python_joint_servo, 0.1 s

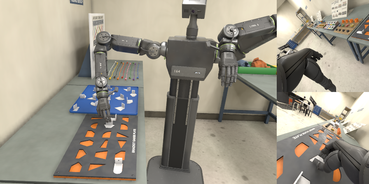R joints 0 101 -44 112 -8 4 106, 400 -395 44, 7 26 -96, 98 19 12, 20, tips 13 23 104, 20 56 105, 5 56 105, -8 34 56, -18 33 50. L joints 141 40 -120 125 87 -67 82, 460 116 324, 0 0 -100, -100 0 0, 81, tips 13 10 103, 18 -89 104, 3 -90 105, -11 -90 102, -24 -88 86. Torso joints 760. Base. Camera 1340 -87 571, -92 -15 -35, -18 98 4
right.servo_j([0.000, 1.755, -0.762, 1.957, -0.131, 0.074, 1.852])
right.gripper.move(0.020)
right.move_thumb(0.013, 0.023, 0.104)
right.move_index(0.020, 0.056, 0.105)
right.move_middle(0.005, 0.056, 0.105)
right.move_ring(-0.008, 0.034, 0.056)
right.move_little(-0.018, 0.033, 0.050)
left.servo_j([2.466, 0.705, -2.102, 2.179, 1.519, -1.163, 1.437])
left.gripper.move(0.081)
left.move_thumb(0.013, 0.010, 0.103)
left.move_index(0.018, -0.089, 0.104)
left.move_middle(0.003, -0.090, 0.105)
left.move_ring(-0.011, -0.090, 0.102)
left.move_little(-0.024, -0.088, 0.086)
torso.move(0.760)
base.move(0.000, 0.000, 0.000)

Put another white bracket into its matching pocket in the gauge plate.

right.servo_j([0.240, 1.850, -0.983, 1.944, -0.154, 0.168, 1.877])
right.move_index(0.020, 0.055, 0.105)
right.move_middle(0.005, 0.055, 0.105)
right.move_ring(-0.008, 0.034, 0.055)
left.servo_j([2.468, 0.704, -2.100, 2.178, 1.522, -1.165, 1.436])
torso.move(0.759)
